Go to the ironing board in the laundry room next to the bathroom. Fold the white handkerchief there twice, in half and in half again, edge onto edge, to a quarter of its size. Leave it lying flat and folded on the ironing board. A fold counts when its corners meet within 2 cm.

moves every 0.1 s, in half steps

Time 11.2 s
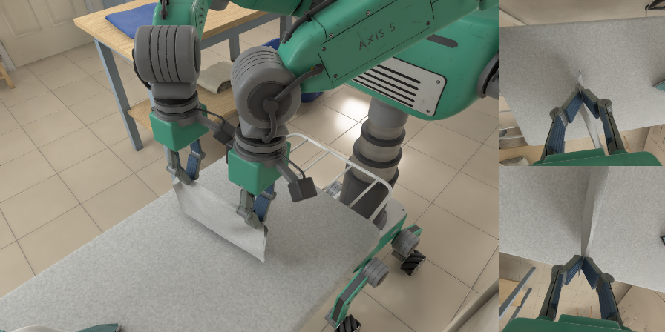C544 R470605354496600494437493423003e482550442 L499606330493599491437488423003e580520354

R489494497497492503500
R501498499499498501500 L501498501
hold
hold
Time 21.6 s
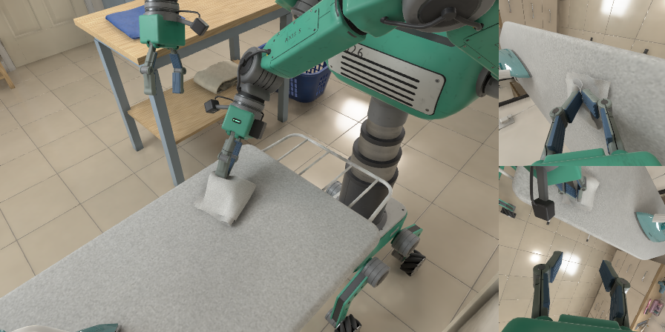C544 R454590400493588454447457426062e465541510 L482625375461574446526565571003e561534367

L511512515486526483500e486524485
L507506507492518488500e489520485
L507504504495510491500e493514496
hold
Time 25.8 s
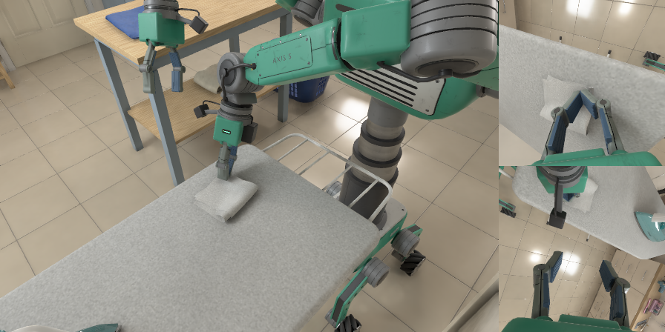C544 R455589400493588454447457427062e465540509 L482630378478593469529536588000e560544353

L503500500
L503486500
L503470497e503498494
L510456485500498500500
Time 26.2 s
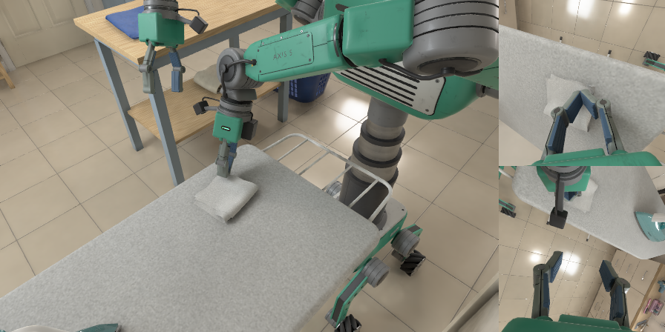C544 R454589400493588454447457427062e465540509 L482627378477593469530536588000e561544353

L524454467501496501500
L537464446503492503500
L548480434503488503500
L546500435503488503500e536494450
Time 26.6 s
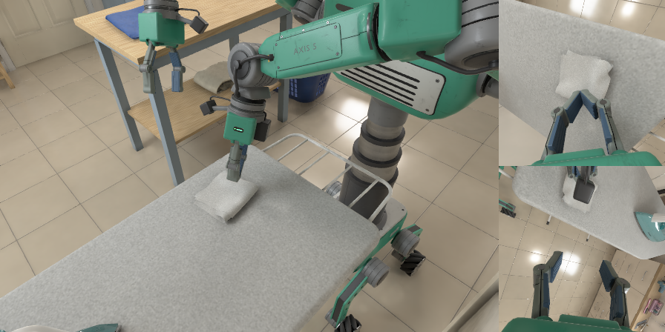C544 R455589400493588454447457427062e465540509 L490621367478593469523536591000e568538345

L536516447503492503500
L522532468501496501500
L512538483
L506532497
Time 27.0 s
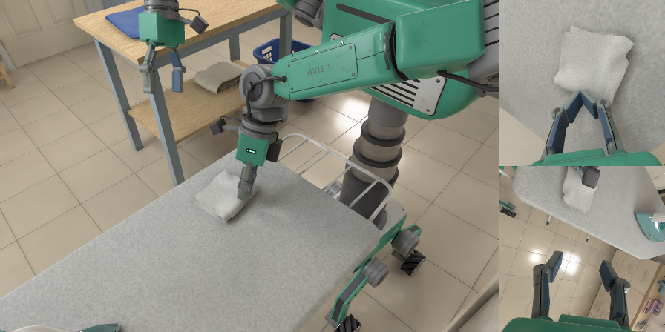C544 R455589400493588454447457427062e465540509 L493628361478593470520535591000e572539339

L503522500
L503510500
L503504500
hold
hold
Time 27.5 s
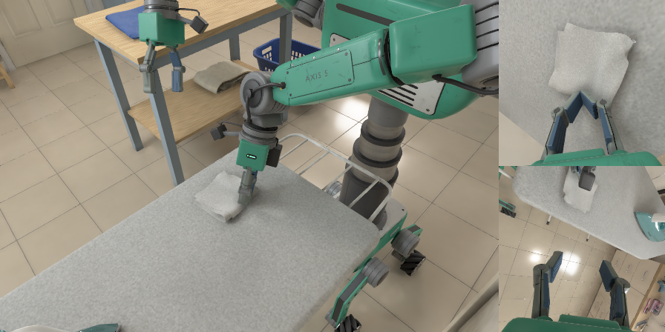C544 R455589400493588454447457427062e465540509 L493630361478593469520535591000e571540339

hold
L503484500500498500500
L501466501500498500521e504496499
L498442507
L495428518500500500540
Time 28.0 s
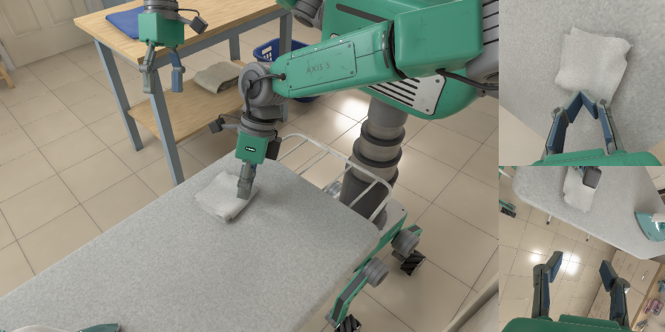C544 R455589400493588454447457427062e465540509 L493625362478593469520535592000e572538340

L485418531500498500540
L475420540501496501540
L469434540501496501531e480494535
L470450536501496501524e478502532
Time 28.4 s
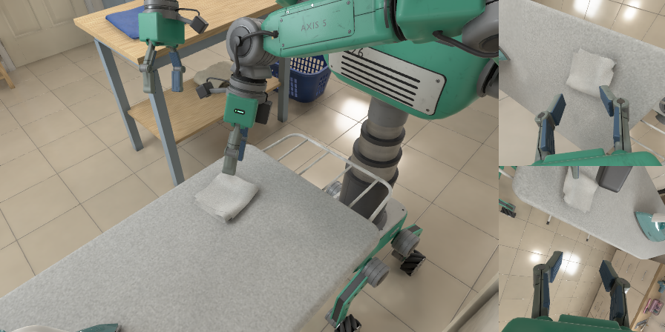C544 R455589400493588454447457427062e465540509 L488610369478593469518535592067e571533346

L478468526501494501500e479506525
L487480515
R504496499 L497490506
hold
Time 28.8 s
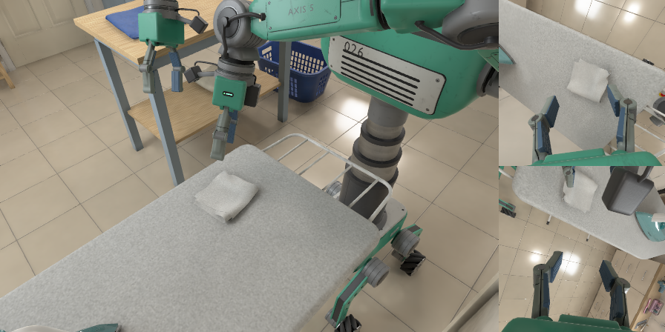C544 R455589400493588454447457427062e465540509 L484605373478593469515534593078e569533350

hold
hold
hold
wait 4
R506502497506502500500 L515492484503490500500
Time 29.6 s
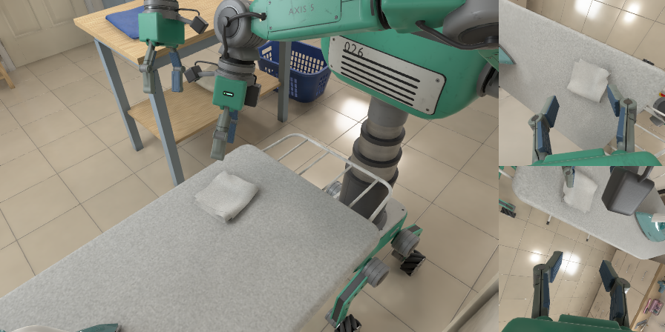C544 R455589400493588454447457427062e465540509 L484605372478593469515534593078e569533350

R509510492511504500505 L528486466506480500500
R518522481520506498500 L544476442507468499500
R524534470526506498508e503494424 L553472431510458499500
R528546460530506497500 L553470431510452499500
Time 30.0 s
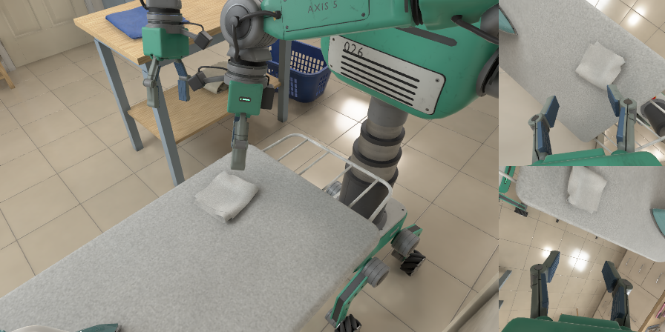C544 R458595395493594468444469423070e466538500 L493601361486595471491528595078e575530344

R533556456530508497503 L549474438511452498500
R536562453528508495500 L543478449511452498500e521500475
R537568452527508497500 L537480457511452498500e515504478
R537574452528506495500 L529484467510452496500e506504486
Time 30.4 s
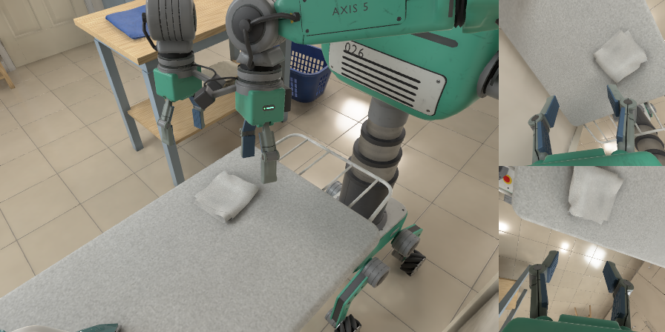C544 R464609385495599488439487422073e468538478 L501597350497597476460521589078e582529338

R535578456527506497500 L522486474510452496500e502504493
R532574464524506497500 L516490482509458497500e497506494
R529566473518506499500 L512494489507468499500
R523550481511504500500 L507494496504482499500
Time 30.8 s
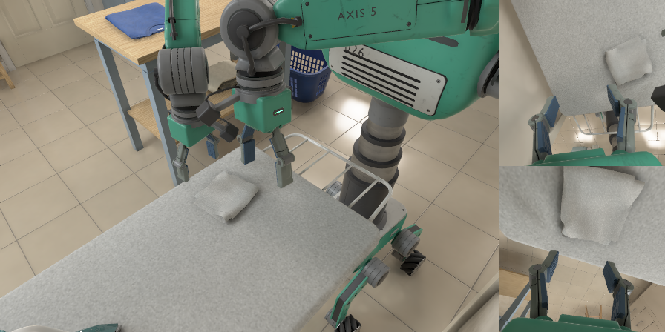C544 R470622379497600503436501423073e472545459 L503596347504598481439517577078e583529337

R517538489 L506496500
R509520497
R504506502
hold
hold
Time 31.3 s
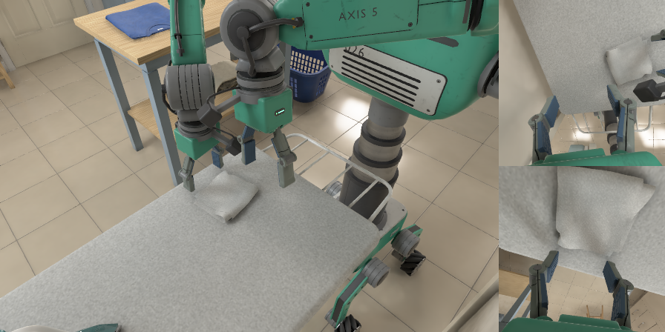C544 R472628377496600505435502424073e473548455 L504596347505598482437517576078e583529337

hold
hold
R500496503 L500498503
hold
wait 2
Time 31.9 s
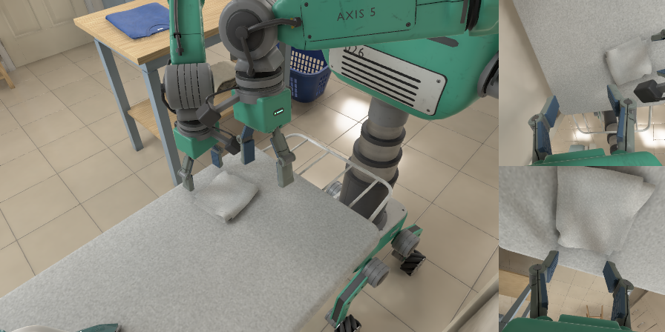C544 R471628377496600505435502424073e473547456 L503596347505598482437517576078e583529337

R504502499500498500492
R504508496500496500500e496518493
R506508495
R504504496
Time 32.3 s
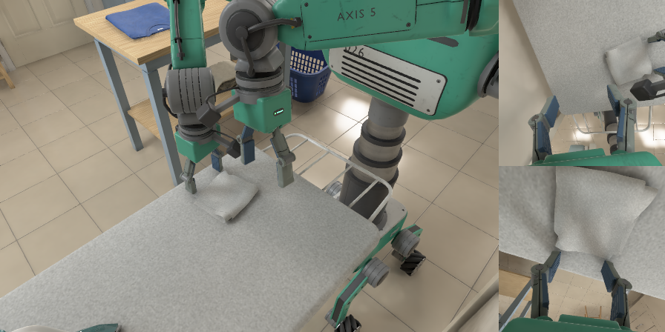C544 R472630376497600505437502423065e472549455 L503596347505598482437517576078e583529337

hold
R504498502
hold
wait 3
R501498501
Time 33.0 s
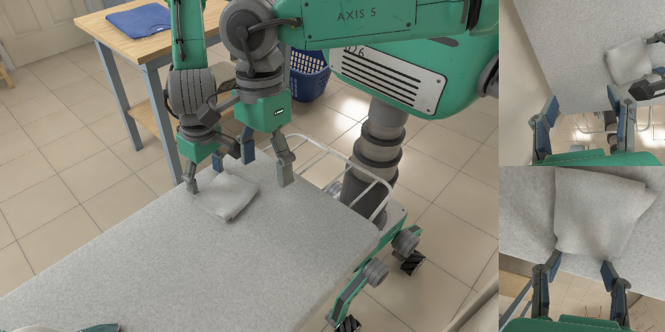C544 R472630376496600505437502423065e473549454 L503596347505598482437517576078e583529337

R501500501
R501502501
R501504501
R501504501
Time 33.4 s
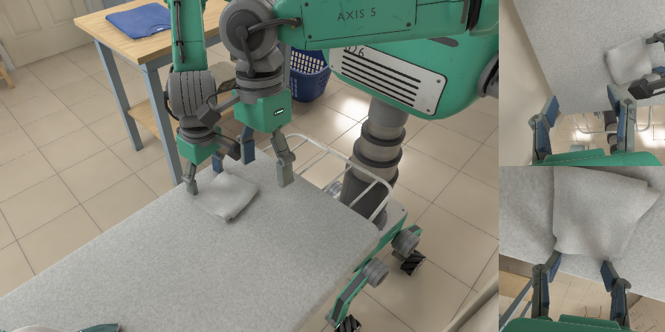C544 R472631376496600505437502423065e472550454 L503596347505598482437517576078e583529337

R501502501
R501502501500500500504
R500502500
R499500499500500500508
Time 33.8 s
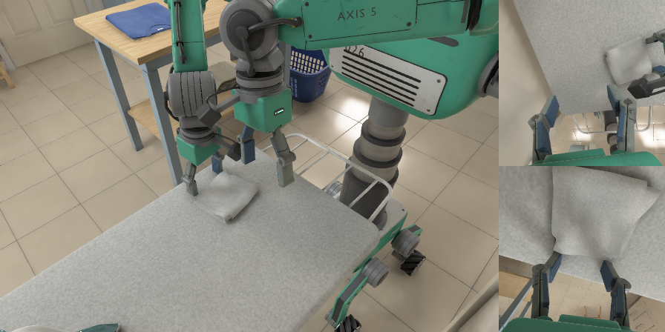C544 R472631376496600505437501423064e472550454 L503596347505598482437517576078e583529337

R499500499
R499502499
hold
hold
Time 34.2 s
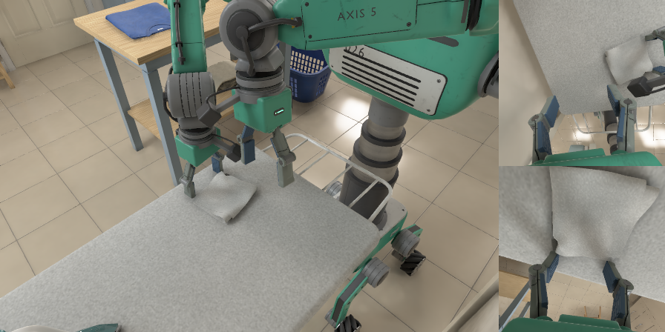C544 R472631375496600505437501423072e472550454 L503596347505598482437517576078e583529337

hold
R500488503
R498476504
R494452505
R493432507
